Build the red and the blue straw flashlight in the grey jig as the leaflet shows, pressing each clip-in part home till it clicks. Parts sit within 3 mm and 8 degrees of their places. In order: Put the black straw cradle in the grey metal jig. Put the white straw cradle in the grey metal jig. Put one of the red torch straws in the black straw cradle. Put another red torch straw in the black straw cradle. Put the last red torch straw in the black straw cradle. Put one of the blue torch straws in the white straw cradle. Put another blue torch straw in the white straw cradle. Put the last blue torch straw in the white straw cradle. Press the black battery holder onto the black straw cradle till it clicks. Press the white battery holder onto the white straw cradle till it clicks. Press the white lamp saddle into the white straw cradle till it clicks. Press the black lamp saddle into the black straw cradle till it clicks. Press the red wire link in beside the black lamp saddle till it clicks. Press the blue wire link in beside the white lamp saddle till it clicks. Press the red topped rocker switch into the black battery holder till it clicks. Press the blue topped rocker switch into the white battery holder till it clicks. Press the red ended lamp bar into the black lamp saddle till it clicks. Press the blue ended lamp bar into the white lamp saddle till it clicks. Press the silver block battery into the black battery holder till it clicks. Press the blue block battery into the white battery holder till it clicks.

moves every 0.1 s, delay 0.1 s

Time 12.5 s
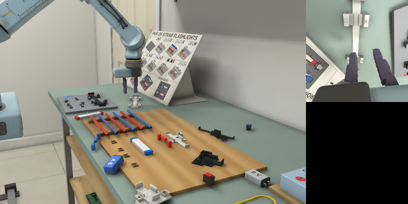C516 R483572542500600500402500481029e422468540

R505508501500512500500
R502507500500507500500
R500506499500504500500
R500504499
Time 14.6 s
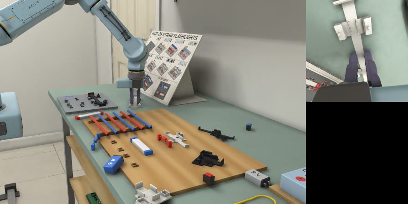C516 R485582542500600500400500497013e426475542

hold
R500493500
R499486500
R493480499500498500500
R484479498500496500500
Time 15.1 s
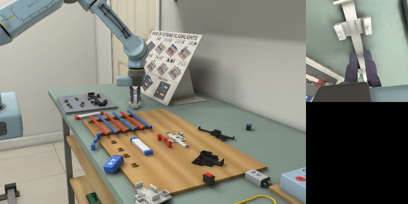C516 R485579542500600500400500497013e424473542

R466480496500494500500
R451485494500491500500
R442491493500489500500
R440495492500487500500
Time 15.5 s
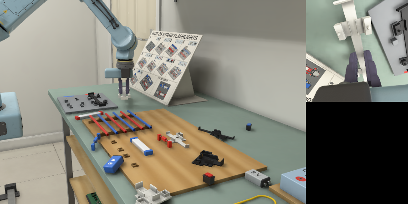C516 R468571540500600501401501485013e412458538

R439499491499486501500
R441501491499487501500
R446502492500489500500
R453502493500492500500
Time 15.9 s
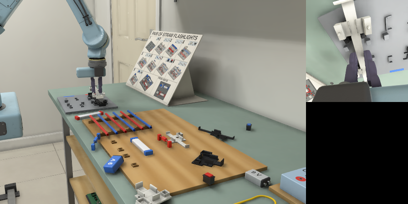C516 R443571536500600500406500467013e401448532

R462504494500494501500
R471507495499496501500
R483509497
R492509500500499500500
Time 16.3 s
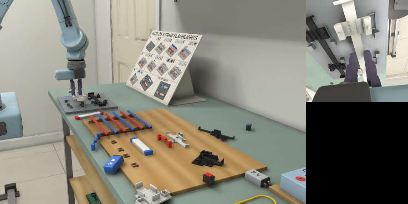C516 R428573533500600500409500459013e399446530

R498506501
R500502500
hold
hold
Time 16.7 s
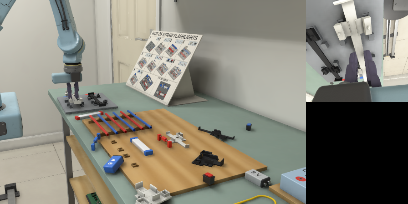C516 R427575533500600500409500459013e401446530

R501503501
R500506501
R500507501
R500506501
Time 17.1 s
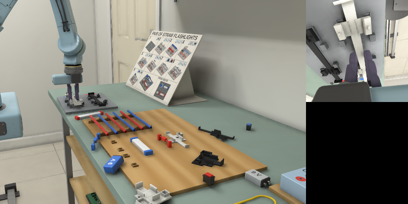C516 R427577534500600500409500459013e402447530

R500506501
R500505501
R500504501
R500504501
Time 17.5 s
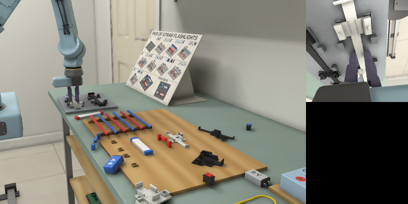C516 R427579534500600500409500459013e405449531

R500504500
hold
hold
hold
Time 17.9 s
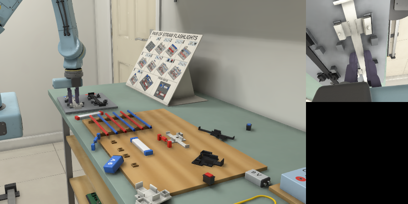C516 R427580534500600500409500459013e407450530

R500500501500500500515
R500500501500500500506
hold
hold
R501499500
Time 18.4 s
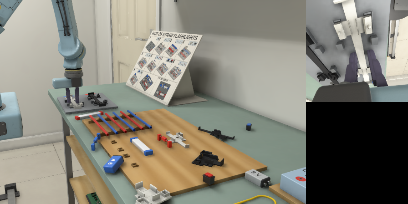C516 R427580534500600500409500459019e407450531

R502497500
R501493500
R500487501
R503483496
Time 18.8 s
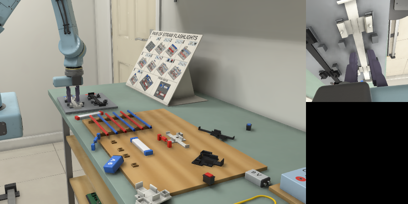C516 R427577534500600500409500459019e403448531

R509482489
R518484476
R528488462
R534494451500499500503
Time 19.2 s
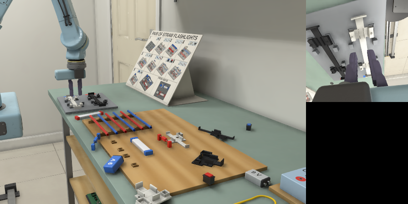C516 R433570527500600500409500459019e400444527

R537498447
R539499446
R538500449500499500500
R537500451
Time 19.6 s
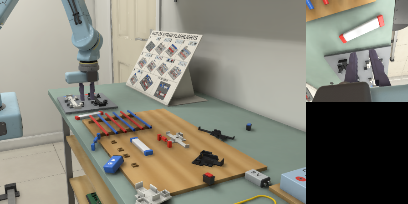C516 R451569502500600500410500457022e414446510

R538501450500499500500
R536501453
R532501457
R527501464
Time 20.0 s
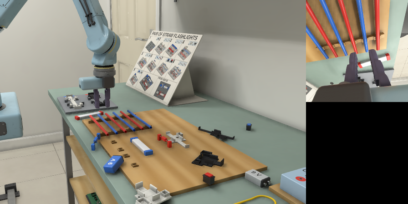C516 R466569482499600500410500456022e425450499

R522502472
R516503480
R508505488
R503504494500499500500
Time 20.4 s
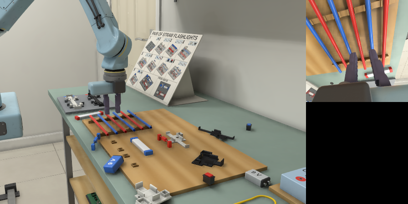C516 R473571472499600500410500456022e430454494

R501502498
hold
hold
R500504500499500499494
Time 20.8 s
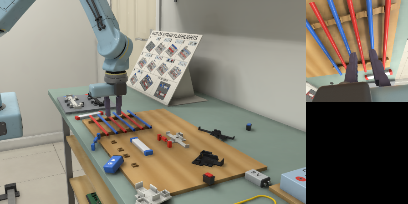C516 R474571472499600500410500456022e430455493

R500508500
R500509500
R500508500
R500508500
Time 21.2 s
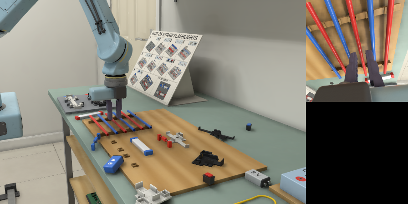C516 R474575472500600500410500456016e432456493

R499508500
R498506499
hold
hold
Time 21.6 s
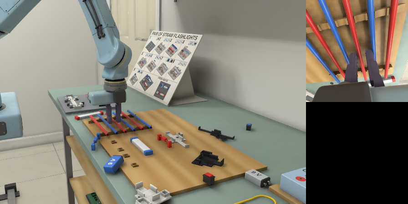C516 R473577472500600500410500456016e434458493

hold
R500500500500500500484
hold
hold
hold
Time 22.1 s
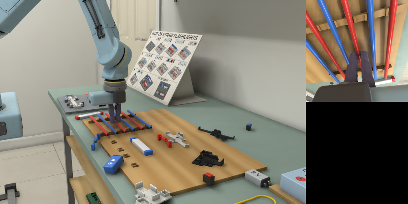C516 R473577472500600500410500456006e434458493

hold
hold
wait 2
R501493500
R500486502
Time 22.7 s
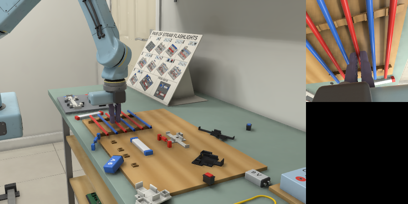C516 R473576472500600500410500456006e433457493

R496484512
R492488524
R487492539500501500500
R482495551
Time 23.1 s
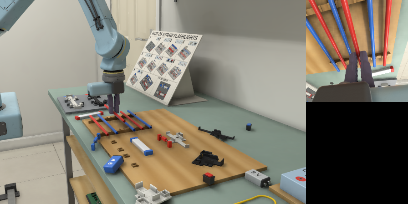C516 R470571481501600500410500456006e427452500

R479499559
R479501561500501501500
R478501561
R478499561500501500500
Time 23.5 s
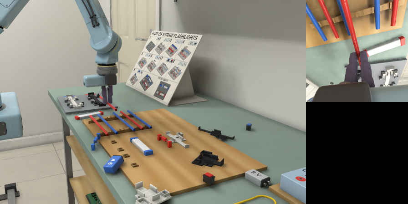C516 R461571507500600499410500457006e418450516

R479499559500501500500
R480499560500501500500
R482501553
R483502546
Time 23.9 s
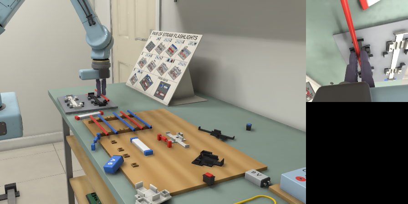C516 R452570532500600499409500459006e407451531

R487504538501501500500
R491506531
R495508519
R497509509
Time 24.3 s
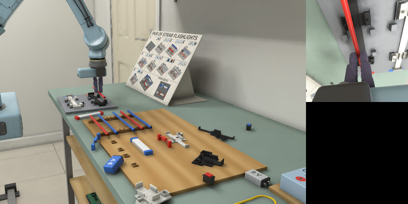C516 R448572545500600500409500459006e403452538

R499505503
hold
hold
R501503500
R501505500
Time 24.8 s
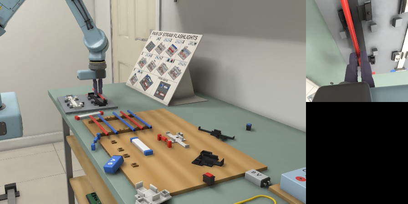C516 R447574546500600500409500459006e404454540

R501506500
R500506500500499500500
R500505501
R500504500
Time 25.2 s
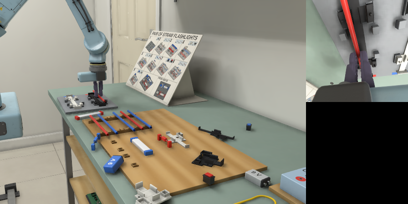C516 R447577546500600500409500459006e406456541

R500504500
R500505499
hold
R500501500
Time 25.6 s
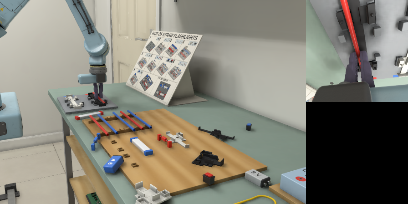C516 R447579546500600500409500459006e407457541

hold
hold
R500500500500500500514
R500500500500500500505
hold
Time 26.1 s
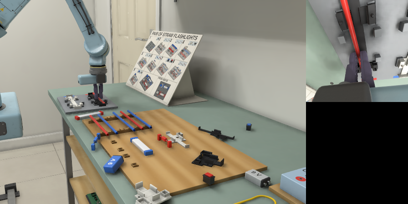C516 R447579546500600500409500459014e407457541

hold
hold
R500498500
R501495501
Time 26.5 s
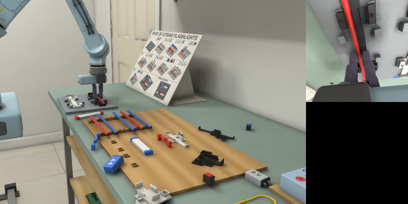C516 R447579546500600500409500459011e407457541

R501489500
R501485498
R503483488
R505485476
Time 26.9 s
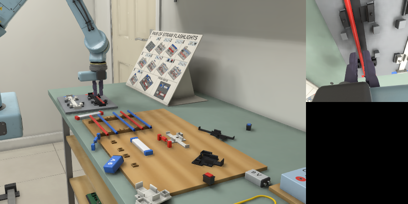C516 R448574546500600500409500459011e404454540

R507489459
R508494445500499501511
R510497437
R511498436
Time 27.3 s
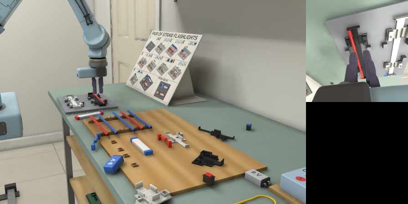C516 R451570530500600500409500458015e408449529

R512499436500499500500
R511500438
R511500437
R511499437500499499500
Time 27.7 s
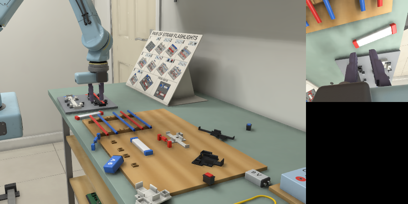C516 R456569499499600500410499457022e418447507

R511500441
R510500447
R508501456
R506502466
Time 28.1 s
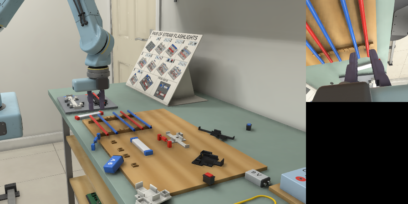C516 R461569474500600501410500456022e423448492

R504505478
R502506488
hold
R500501499
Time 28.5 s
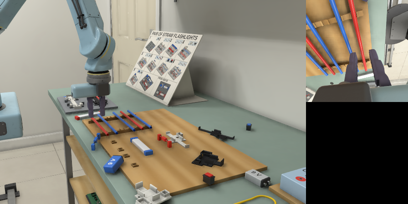C516 R462571466500600500410500456022e426450488

hold
hold
R500504501500499501494
R499508501
R500510501
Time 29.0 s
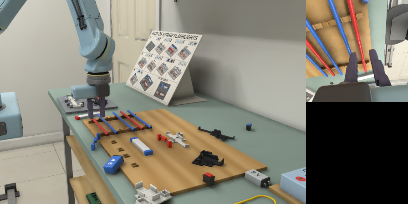C516 R462572466500600500410500456021e426451488

R500509500499500500500
R499509500
R498508500
R498505499
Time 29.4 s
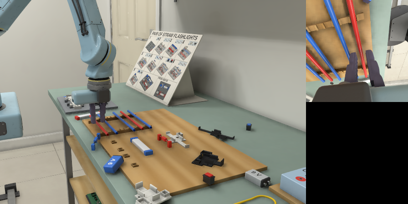C516 R462576466499600499411499455016e430454487

R499502499
hold
hold
R500500500500500500484
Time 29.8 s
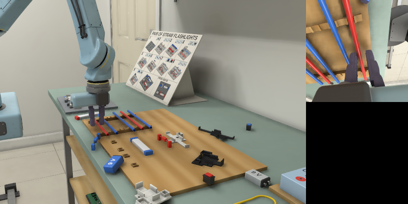C516 R461577466499600499411499455016e430454487

hold
hold
hold
hold
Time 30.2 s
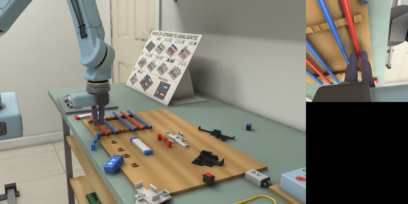C516 R461577466499600499411499455006e430454487

hold
R501493500
R500486502
R497485512
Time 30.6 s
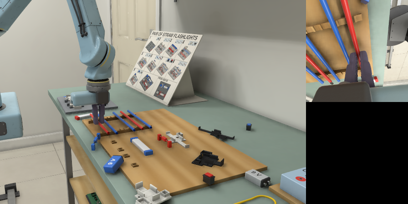C516 R462575466499600499411499455006e429453487

R494487524
R490491541500500500500
R487495554500501500500
R486498561
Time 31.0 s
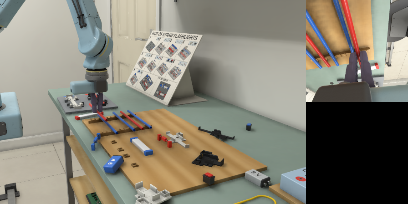C516 R458570479499600500410499455006e423449495

R486501563
R486501564501501500500
R487500564
R487499563500501500500
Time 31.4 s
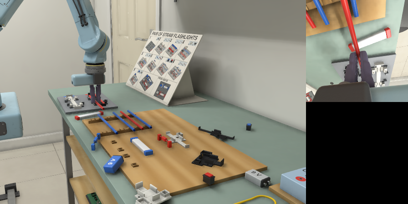C516 R452570506500600500410499457006e416447512

R487499562500501500500
R487501557
R488502550
R490504542501501500500
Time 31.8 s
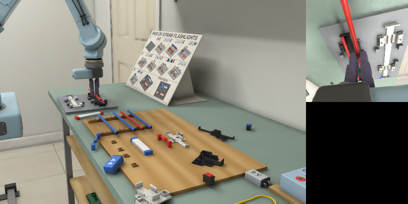C516 R446570534500600499409499458006e404449532

R492505533
R495507520
R497509509
R499506503
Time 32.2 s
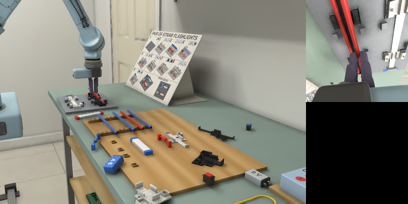C516 R443573544500600500409500459006e402451538

hold
hold
hold
R500503500
R500506500
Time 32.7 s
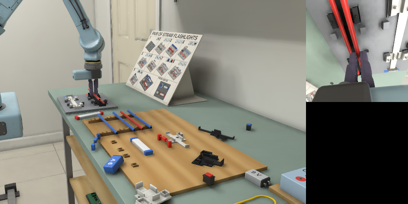C516 R443574544500600500409500459006e403452538

R500507500499500499500
R500506500
R500505500500500500500
R501505500
